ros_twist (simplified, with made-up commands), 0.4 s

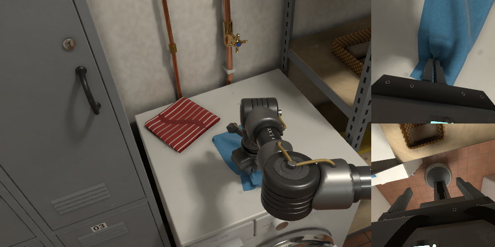R 386 13 370, 0 0 -100, 0 -100 0, 110. L 457 568 16, 18 0 -98, 11 -99 2, 5. Camera -150 863 918, 69 -14 -71, -32 -94 -13

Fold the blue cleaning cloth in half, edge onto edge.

right_twist: {linear: {x: 0.000, y: 0.000, z: 0.000}, angular: {x: 0.00, y: 0.00, z: 0.00}}
right_gripper: {position: 0.110}
left_twist: {linear: {x: -0.001, y: -0.001, z: 0.012}, angular: {x: 0.00, y: 0.00, z: 0.00}}
left_gripper: {position: 0.007}
